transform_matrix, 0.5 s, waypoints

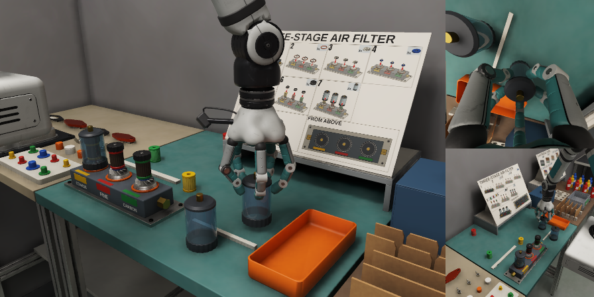R 461 -238 86, 0 0 -100, 87 -49 0, 48, tips 0 -31 146, 30 -10 146, 19 26 147, -19 27 146, -30 -10 146. Base. Camera -79 -615 391, 72 61 -33, 64 -77 -3
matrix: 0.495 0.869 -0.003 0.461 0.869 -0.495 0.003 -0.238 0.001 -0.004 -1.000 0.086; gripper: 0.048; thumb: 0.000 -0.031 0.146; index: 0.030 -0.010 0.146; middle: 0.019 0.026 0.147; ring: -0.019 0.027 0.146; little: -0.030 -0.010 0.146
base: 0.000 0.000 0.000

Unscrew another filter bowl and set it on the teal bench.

matrix: 0.505 0.863 0.000 0.461 0.863 -0.505 -0.002 -0.237 -0.002 0.001 -1.000 0.075; gripper: 0.033; thumb: 0.000 -0.015 0.139; index: 0.008 -0.003 0.136; middle: 0.006 0.006 0.136; ring: -0.007 0.007 0.136; little: -0.009 -0.001 0.136
base: 0.000 0.000 0.001
